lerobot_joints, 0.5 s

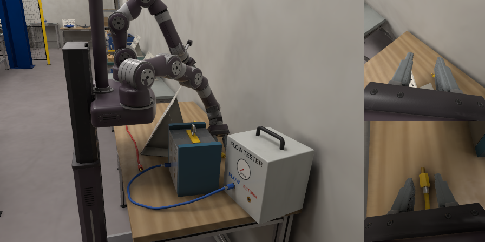R joints -34 86 16 39 143 -71 146, 476 -65 33, -1 -69 -72, -100 0 1, 39. L joints -8 -9 43 120 79 -48 129, 419 303 358, 52 66 -55, 61 -73 -30, 42. Torso joints 860. Base. Camera -69 -1217 674, 26 89 -37, 96 -27 2
{"right_j1.pos": -33.6, "right_j2.pos": 86.1, "right_j3.pos": 16.1, "right_j4.pos": 39.5, "right_j5.pos": 142.8, "right_j6.pos": -71.1, "right_j7.pos": 146.5, "right_grip.pos": 42, "left_j1.pos": -8.0, "left_j2.pos": -8.5, "left_j3.pos": 43.3, "left_j4.pos": 119.7, "left_j5.pos": 78.6, "left_j6.pos": -47.5, "left_j7.pos": 128.8, "left_grip.pos": 45, "t1.pos": 859.5, "forward.pos": 0.0, "left.pos": 0.0, "turn_left.pos": 0.0}

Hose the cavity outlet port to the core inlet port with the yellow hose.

{"right_j1.pos": -32.9, "right_j2.pos": 90.1, "right_j3.pos": 14.5, "right_j4.pos": 36.6, "right_j5.pos": 142.8, "right_j6.pos": -71.1, "right_j7.pos": 145.8, "right_grip.pos": 42, "left_j1.pos": -8.0, "left_j2.pos": -8.4, "left_j3.pos": 43.3, "left_j4.pos": 119.6, "left_j5.pos": 78.6, "left_j6.pos": -47.5, "left_j7.pos": 128.7, "left_grip.pos": 45, "t1.pos": 859.5, "forward.pos": 0.3, "left.pos": 0.2, "turn_left.pos": 0.0}
